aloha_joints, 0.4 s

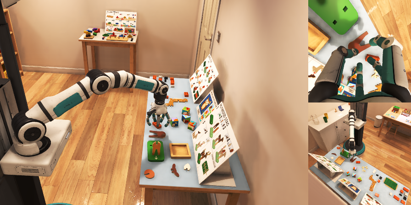R joints -37 62 53 1 65 -52, 627 436 104, -1 1 -100, 2 100 1, 37, tips 0 -18 147, 49 -16 147, 17 25 147, -18 25 147, -49 -16 147. Torso joints 644. Base. Camera 583 -864 1048, 1 85 -52, 100 2 5
[-0.649, 1.079, 0.929, 0.017, 1.131, -0.906, 0.23, 0.000, -0.018, 0.147, 0.049, -0.016, 0.147, 0.017, 0.025, 0.147, -0.018, 0.025, 0.147, -0.049, -0.016, 0.147, 0.644, 0.000, 0.000, 0.000]

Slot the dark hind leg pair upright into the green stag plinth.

[-0.668, 1.121, 0.903, 0.004, 1.112, -0.864, 0.24, 0.000, -0.019, 0.146, 0.049, -0.016, 0.147, 0.017, 0.024, 0.147, -0.018, 0.025, 0.147, -0.049, -0.016, 0.147, 0.644, 0.000, 0.000, 0.000]
